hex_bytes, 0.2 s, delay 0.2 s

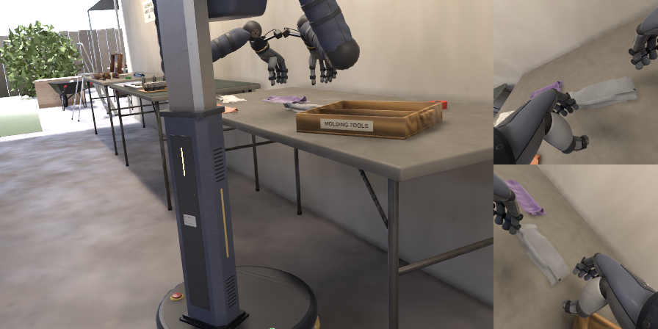R 251 153 1748, -6 100 4, 63 0 78, 54, tips 15 12 124, 21 81 125, 4 82 125, -13 82 122, -27 84 110. L 111 154 1863, 6 100 -4, -63 0 -78, 55, tips 15 -12 124, 21 -81 125, 4 -82 125, -13 -82 122, -27 -84 109. Base. Camera 1086, -2 25 97, 100 8 0

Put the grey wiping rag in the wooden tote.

87B8B78857FD7FA93C74380080080080080080080080080080080080080080080075A66E8727F17E493B71780080080080080080080080080080080080080080D800800800800
